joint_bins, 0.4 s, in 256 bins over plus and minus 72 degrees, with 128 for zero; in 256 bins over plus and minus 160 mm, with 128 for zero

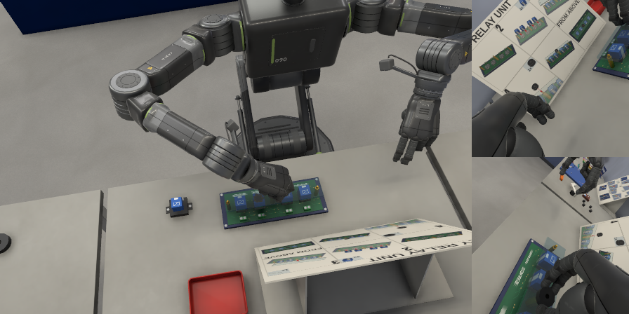R joints 113 47 -97 91 124 -65 -46, 515 -148 73, 1 -1 -100, 9 100 -1, 20, tips 16 28 124, 24 63 125, 6 63 125, -10 42 56, -22 42 51. L joints 106 59 -74 121 81 -77 39, 471 183 123, 0 -1 -100, -91 42 0, 67, tips 15 -6 124, 24 -88 125, 6 -88 125, -10 -40 66, -21 -39 60. Torso joints 188. Base. Camera 940 -235 923, -54 1 -84, 14 99 -8

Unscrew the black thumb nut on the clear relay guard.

121 101 135 88 138 72 50 12 128 128 128 128 128 128 128 128 128 128 128 128 128 128 128 128 128 128 128 128 128 128 179 128 128 128 128 128 128 128 128 128 128 128 128 128 128 128 129 128 128 128
